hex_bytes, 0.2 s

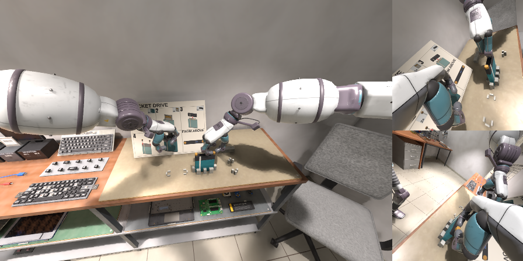R 80 453 422, 0 100 0, -97 0 -26, 1, tips 24 42 133, 27 72 135, 9 56 79. L -135 441 452, 0 100 0, -62 0 -79, 13, tips 24 -34 133, 26 -82 135, 9 -54 93. Camera 586, 0 61 80, 100 0 0

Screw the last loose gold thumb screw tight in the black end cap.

80680F7FF802802345FAD8017ED8048008138048008008008007FF800800800800E37800800800800800800800800800
